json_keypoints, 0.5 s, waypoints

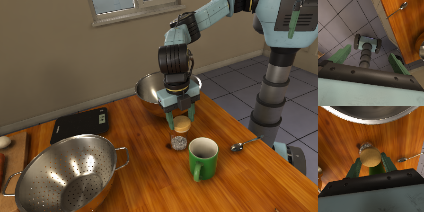R 591 -317 109, -4 4 -100, -70 71 6, 58. L 360 9 308, 0 0 -100, 0 -100 0, 110. Camera 1035 -167 511, -73 -36 -58, -37 92 -11
{"right": {"points": [596.1, -322.0, 228.5, 618.2, -345.2, 106.5, 563.6, -289.7, 111.0]}, "left": {"points": [360.4, 9.0, 427.7, 360.4, -56.1, 307.7, 360.3, 73.9, 307.6]}}

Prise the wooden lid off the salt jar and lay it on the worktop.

{"right": {"points": [540.6, -261.9, 183.0, 555.4, -292.1, 62.8, 526.5, -230.2, 63.1]}, "left": {"points": [360.3, 8.9, 427.7, 360.3, -56.2, 307.7, 360.2, 73.8, 307.7]}}
